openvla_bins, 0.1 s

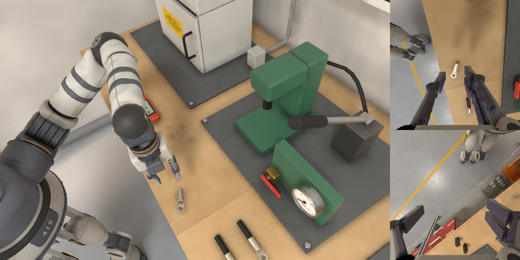R -236 337 367, 13 59 79, 25 -80 55, 120. L -75 116 703, 20 57 80, 91 -40 5, 40. Camera 738, -13 -59 -79

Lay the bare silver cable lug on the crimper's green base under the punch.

128 128 128 128 128 128 255 131 136 133 131 137 138 86
